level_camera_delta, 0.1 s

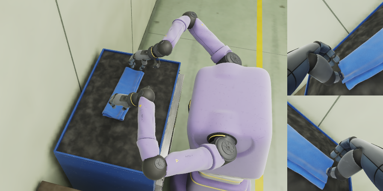R -28 1076 1004, -21 98 6, -93 -22 29, 28, tips 17 18 106, 26 62 107, 7 62 107. L -107 1075 750, -20 98 6, 93 21 -30, 27, tips 17 -19 106, 26 -62 107, 7 -62 107. Camera 1160, 0 80 60, 100 0 0

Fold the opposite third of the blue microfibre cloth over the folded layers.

R507470513498500495545t500475500i500526500m500524501 L501470484499500495546t500525500i500473500m500476501
